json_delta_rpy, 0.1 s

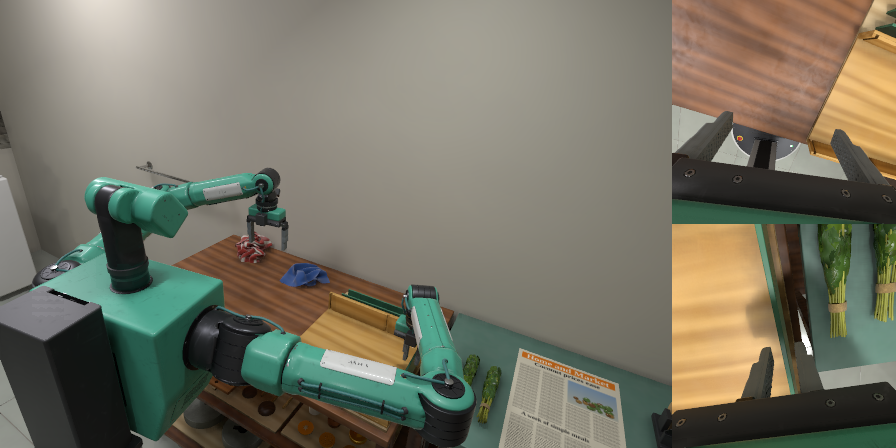R 461 -556 107, 0 0 -100, -16 -99 0, 24. L 545 -36 325, 0 0 -100, 0 -100 0, 110. Base. Camera -439 -625 912, 86 31 -41, 36 -93 5

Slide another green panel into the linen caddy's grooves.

{"right": {"position": {"x": -0.6, "y": 0.3, "z": 4.9}}}
